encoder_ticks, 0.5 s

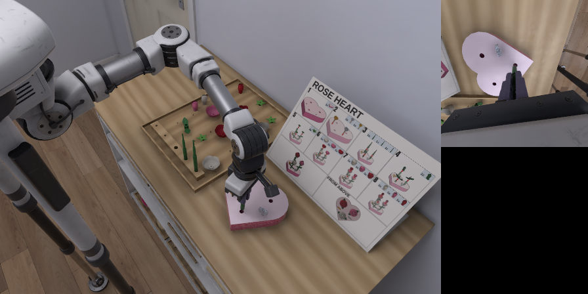R joints 14 95 95 108 87 84 -26, 421 -443 115, 0 0 -100, -100 10 0, 7. Torso joints 689. Base. Camera 3 -637 858, 55 35 -76, 54 -84 0
2206,3129,3132,3280,3035,2998,1749,7,689,0,0,2048

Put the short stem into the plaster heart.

2208,3123,3139,3282,3043,2992,1745,0,689,0,0,2048
